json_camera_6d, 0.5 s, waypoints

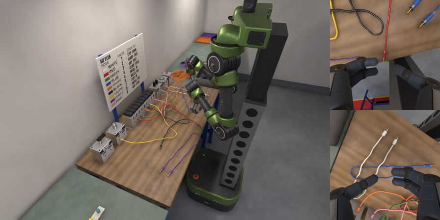R 243 -243 1605, 20 75 63, 19 60 -78, 26, tips 0 -22 129, 12 21 130, -12 21 130. L 240 12 1351, 4 84 54, 75 -39 54, 26, tips 0 22 129, 12 -21 131, -12 -21 131. Base. Camera 969, -3 -78 -62
{"right": {"position": [0.243, -0.243, 1.605], "rotation": [0.962, -0.273, 0.020, 0.186, 0.601, -0.777], "gripper": 0.026, "thumb": [0.000, -0.022, 0.129], "index": [0.012, 0.021, 0.130], "middle": [-0.012, 0.021, 0.130]}, "left": {"position": [0.240, 0.012, 1.351], "rotation": [-0.665, -0.379, 0.644, 0.746, -0.386, 0.542], "gripper": 0.026, "thumb": [0.000, 0.022, 0.129], "index": [0.012, -0.021, 0.131], "middle": [-0.012, -0.021, 0.131]}, "base": [0.000, 0.000, 0.000]}

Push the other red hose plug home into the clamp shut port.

{"right": {"position": [0.243, -0.219, 1.624], "rotation": [0.962, -0.273, 0.020, 0.187, 0.601, -0.777], "gripper": 0.026, "thumb": [0.000, -0.023, 0.129], "index": [0.012, 0.021, 0.130], "middle": [-0.012, 0.021, 0.130]}, "left": {"position": [0.242, 0.036, 1.370], "rotation": [-0.665, -0.380, 0.643, 0.746, -0.387, 0.542], "gripper": 0.026, "thumb": [0.000, 0.022, 0.129], "index": [0.012, -0.021, 0.130], "middle": [-0.012, -0.022, 0.131]}, "base": [0.000, 0.000, 0.000]}
